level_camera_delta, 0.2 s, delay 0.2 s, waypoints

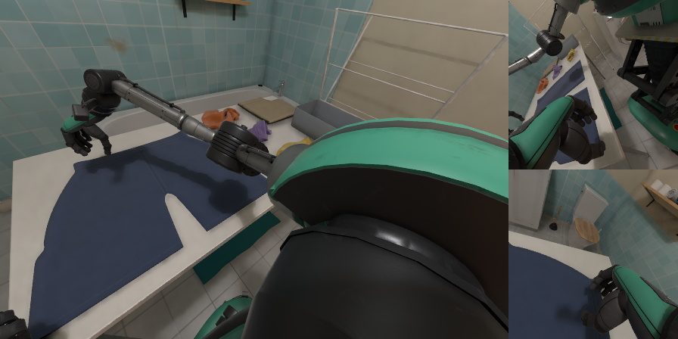R -423 371 404, -1 100 1, -99 -1 -13, 41, tips 15 19 124, 21 75 126, 4 75 125, -12 76 122, -27 78 109. L -298 373 -28, 1 100 1, -69 1 -73, 41, tips 15 -19 124, 21 -75 125, 4 -75 125, -12 -76 122, -28 -78 109. Base. Head -54 40. Camera 484, 8 70 71, 99 -11 0

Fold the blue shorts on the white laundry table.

R500503505500500500499t500500500i500501500m500501500r500501500l500500500 L499501505499500500501t500500500i500499500m500500500r500500500l500499500 B527470533 E501500
